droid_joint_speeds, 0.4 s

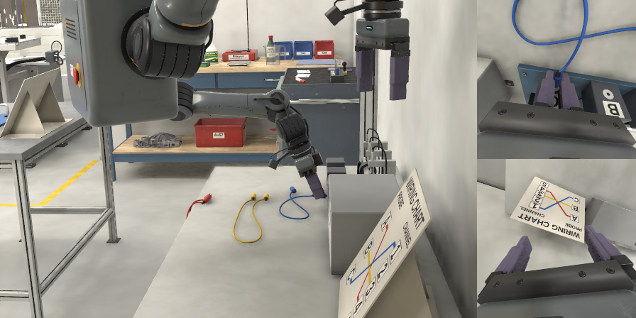R joints -10 135 20 120 -68 40 140, 388 -366 453, 0 0 -100, 0 100 0, 94. L joints 38 35 -43 76 -61 -36 67, 587 236 54, 33 -17 -93, 47 88 0, 13. Torso joints 558. Base. Camera -266 -1352 643, 35 90 -26, 93 -37 -3

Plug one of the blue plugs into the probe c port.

[0.00, 0.00, 0.00, 0.00, 0.00, 0.00, 0.00, 0.00, 0.03, -0.02, 0.01, -0.05, -0.02, 0.03, -0.01, 1.00, 0.000, 0.000, 0.000, 0.000]
